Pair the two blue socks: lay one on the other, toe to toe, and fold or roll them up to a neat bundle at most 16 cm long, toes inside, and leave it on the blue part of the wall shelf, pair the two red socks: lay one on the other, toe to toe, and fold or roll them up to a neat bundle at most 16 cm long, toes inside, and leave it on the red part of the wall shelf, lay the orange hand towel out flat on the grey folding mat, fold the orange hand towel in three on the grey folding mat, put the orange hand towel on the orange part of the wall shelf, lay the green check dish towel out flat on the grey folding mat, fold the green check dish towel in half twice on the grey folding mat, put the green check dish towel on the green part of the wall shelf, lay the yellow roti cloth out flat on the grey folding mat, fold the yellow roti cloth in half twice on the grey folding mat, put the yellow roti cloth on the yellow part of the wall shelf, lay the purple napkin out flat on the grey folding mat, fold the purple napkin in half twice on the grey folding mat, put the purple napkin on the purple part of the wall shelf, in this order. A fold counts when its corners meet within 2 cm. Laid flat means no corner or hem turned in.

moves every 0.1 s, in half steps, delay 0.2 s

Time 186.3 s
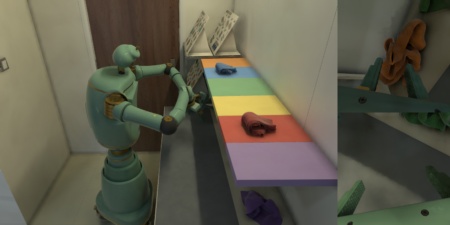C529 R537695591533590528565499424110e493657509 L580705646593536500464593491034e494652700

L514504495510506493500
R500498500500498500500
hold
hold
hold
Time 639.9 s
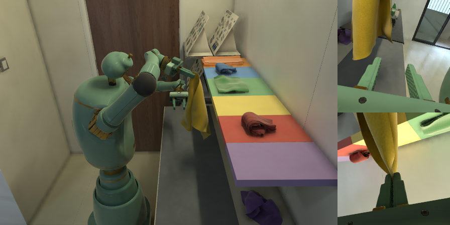C529 R527602530589531466536499593002e474589476 L508665565505523403400498494040e463673674

L496496464504476499500
L501498460504476499500
L502500459506476501500
L503500456506476501500
L506502457506478501500
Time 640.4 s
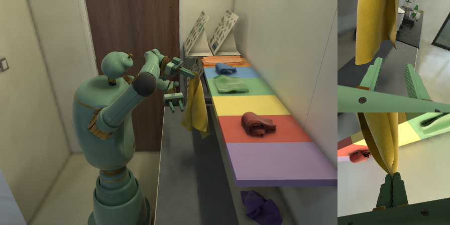C529 R527602530589531466536499593002e474589476 L507665556525527407403498474040e468669672

L508502457504478499500
L509502461503480500500
L510500466503482500500
L506500478
hold
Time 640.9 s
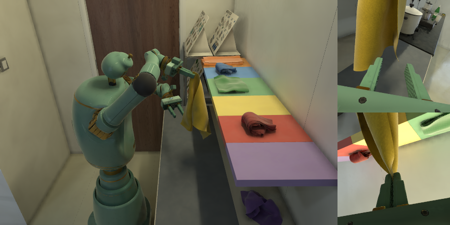C529 R527602530589531466536499593002e474589476 L510665545541530414410499456040e478676658

L498500501500498500500
hold
hold
L507504485
L512510472
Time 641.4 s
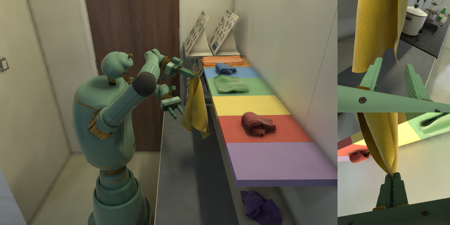C529 R527602530589531466536499593002e474589476 L510665543543530415411499454040e479677656

L513510466
L513510466500500500495
L515510467
L516510471
L508504484
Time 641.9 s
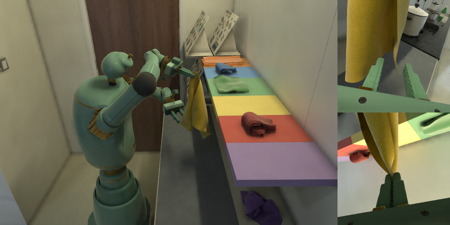C529 R527602530589531466536499593002e474589476 L514668535543530415411499455035e483680647

L501500494
hold
L498500501500500500493
hold
hold
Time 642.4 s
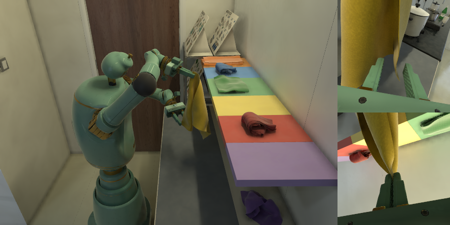C529 R527602530589531466536499593002e474589476 L515669533543530415411499455028e484681645

L498498501500500500494
hold
hold
L499500498500500500494
hold
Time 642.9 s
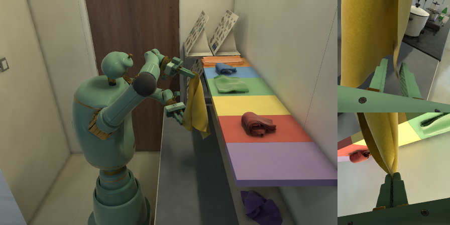C529 R527602530589531466536499593002e474589476 L515669533543530415411499455016e484681645

hold
L500498500500500500494
hold
hold
L498500501500500500497
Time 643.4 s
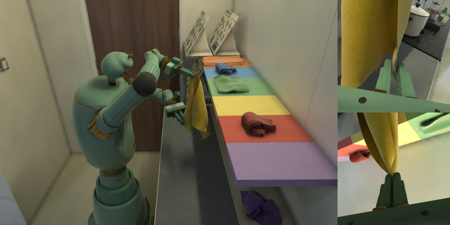C529 R527602530589531466536499593002e474589476 L515669533543530415411499455010e484681645

L498500501500500500497
L497500500500500500497
hold
hold
L500498500
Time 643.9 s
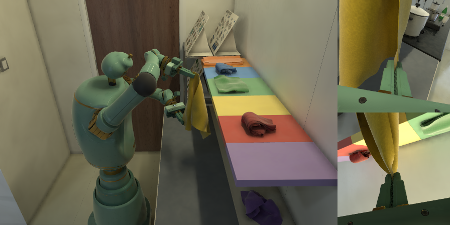C529 R527602530589531466536499593002e474589476 L515669533543530415411499455002e484681645

hold
L500498500502500499504
hold
hold
hold
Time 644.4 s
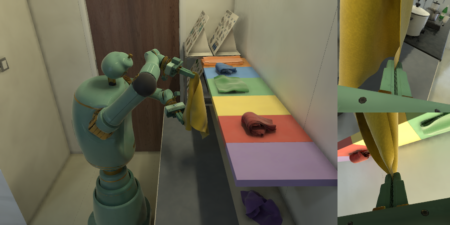C529 R527602530589531466536499593002e474589476 L515669533543531415411500455002e484680645

hold
hold
hold
hold
hold
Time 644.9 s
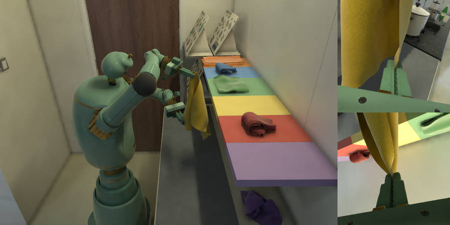C529 R527602530589531466536499593002e474589476 L515669533543531415411500455002e484680645

hold
hold
hold
hold
hold
hold
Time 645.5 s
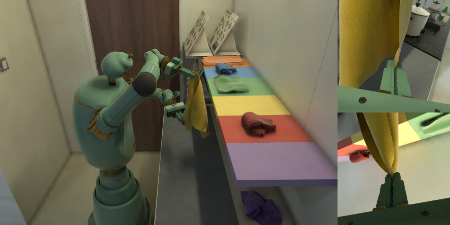C529 R527602530589531466536499593002e474589476 L515669533543531415411500455002e484680645

R494502492507504503500 L496496515506502501500
R490506485513510505500 L494492529513502501500
R486508483516512506500 L492488533517502500500
R484508482517512507500 L493490532520504500500
R486510483519512509500 L494490529522504499500
R487512482519514509500 L494486529522504499500
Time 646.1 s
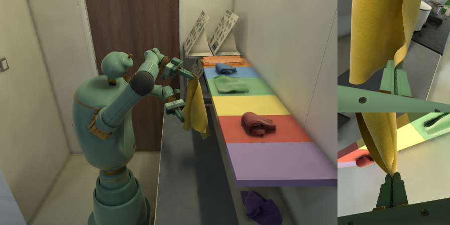C529 R525604527585538464542491590002e470586474 L514667539542539418410504456002e485671651

R487512482520514508500 L492486533522504499500
R487514485523514508500 L491486536522504499500
R486516483523516508500 L494484536523504501500
R486516483521516509500 L493482535524504500500
R484520484521516509500 L493482535526504499500
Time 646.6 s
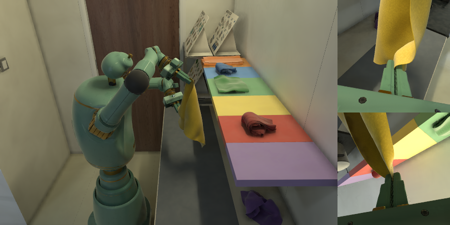C529 R521608521576553462556476579002e466584472 L512663549539557427409514462002e486657657

R484522484524516510500 L492484533526504501500
R483524487524516510500 L492486533526502501500
R485528489524516510500 L491486536526504499500
R485530489524518510500 L493486535527504500500
R483532490524518510500 L493488532527504500500
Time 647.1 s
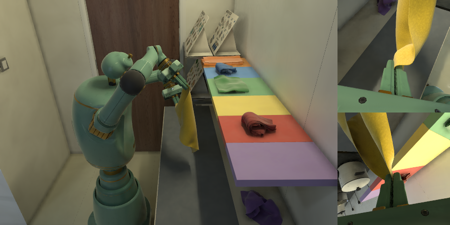C529 R517614518566566464569467565002e463584467 L510660558537571440408522468002e486643659

R483532490526516509500 L494488529527504500500
R483534490526516509500 L497488530524504500500
R484536492524516510500 L494488529524504500500
R485540493524516510500 L492488530526504499500
R484540492524516510500 L494488529526504499500
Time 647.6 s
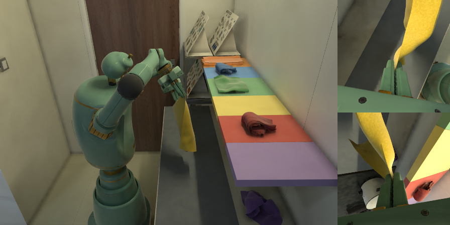C529 R513625515553580473582460541002e462586461 L509656568535584459406529480002e485631659

R483542493523514511500 L496488525526504501500
R482542496521514509500 L495488523523502501500
R486542498520514508500 L495486523522502499500
R487540499520514508500 L495488521522504499500
R487538499520514508500 L496492518523504501500
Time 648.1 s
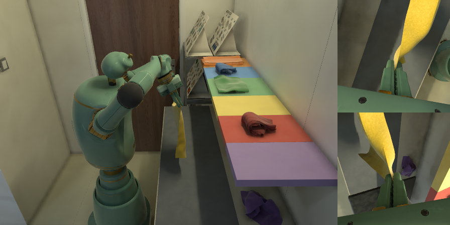C529 R508637513543589484589460520002e463592453 L507652575534591479406533490002e483620656

R489538498520512508500 L496492515522502499500
R487536499519512506500 L495490513519502499500
R486534501517512507500 L495490513517502500500
R485532503515510507500 L495490511516502501500
R491518501510506503500 L498494504510502500500
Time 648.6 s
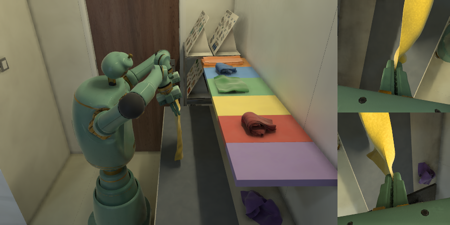C529 R506647513537593495593464503002e464599446 L506650579534594494406534498002e482612653

R497504500
hold
hold
hold
hold
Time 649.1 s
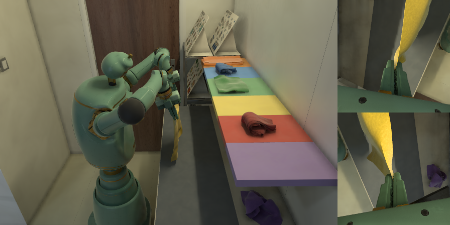C529 R504650513534594500594466497002e464600445 L506649580534594499406534501002e482610651

L498500501
hold
R498500501
hold
L499500498
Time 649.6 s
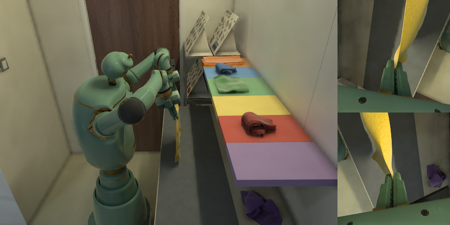C529 R504650513534594499594466497002e464600445 L506650580534594499406534501002e482610651

hold
hold
hold
hold
hold
